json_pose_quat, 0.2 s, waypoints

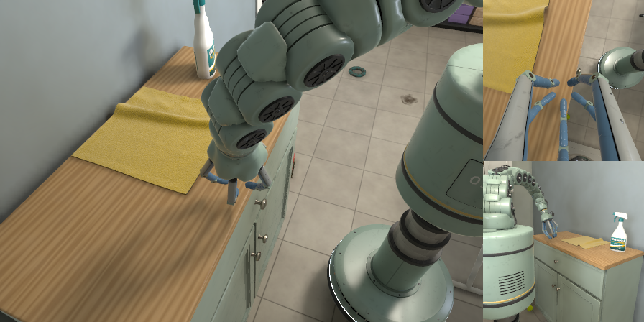R 313 -480 963, -35 -18 -92, 61 71 -37, 35, tips 0 -24 192, 22 -7 192, 14 19 191, -14 19 192, -22 -7 192. Camera 703 -298 1484, -62 -27 -74, -38 93 -3
{"arm": {"position": [0.313, -0.480, 0.963], "rotation": [0.136, -0.354, -0.913, 0.149], "gripper": 0.035, "thumb": [0.000, -0.024, 0.192], "index": [0.022, -0.007, 0.192], "middle": [0.014, 0.019, 0.191], "ring": [-0.014, 0.019, 0.192], "little": [-0.022, -0.007, 0.192]}}

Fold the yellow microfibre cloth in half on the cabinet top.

{"arm": {"position": [0.280, -0.520, 0.964], "rotation": [0.093, -0.363, -0.921, 0.106]}}
